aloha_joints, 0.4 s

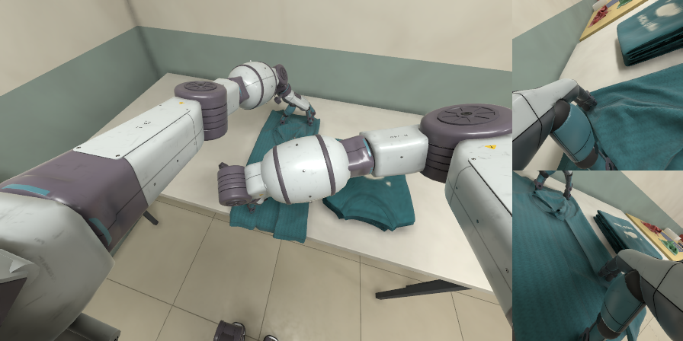R joints 102 9 -114 115 -124 108 -22, 503 72 822, 1 -2 -100, 68 -73 2, 118, tips 23 -9 151, 30 129 154, 6 130 155. L joints 96 10 -89 25 122 -56 -69, 961 57 822, 1 -2 -100, -36 93 -2, 118, tips 22 9 151, 30 -129 154, 6 -129 155. Torso joints 485. Base. Head 17 53. Camera 183 22 1440, 57 18 -80, 30 -96 0
[1.682, 0.170, -1.558, 0.432, 2.126, -0.969, -1.207, 0.99, 0.022, 0.009, 0.151, 0.030, -0.129, 0.154, 0.006, -0.129, 0.155, 1.784, 0.155, -1.989, 2.001, -2.172, 1.876, -0.378, 0.99, 0.023, -0.009, 0.151, 0.030, 0.129, 0.154, 0.006, 0.130, 0.155, 0.485, 0.000, 0.000, 0.000, 0.301, 0.929]

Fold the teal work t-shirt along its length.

[1.681, 0.166, -1.557, 0.423, 2.127, -0.972, -1.210, 0.98, 0.022, 0.008, 0.151, 0.030, -0.129, 0.154, 0.006, -0.129, 0.155, 1.784, 0.155, -1.990, 1.999, -2.173, 1.875, -0.379, 0.99, 0.022, -0.009, 0.152, 0.030, 0.129, 0.154, 0.006, 0.130, 0.155, 0.484, 0.000, 0.000, 0.000, 0.301, 0.929]
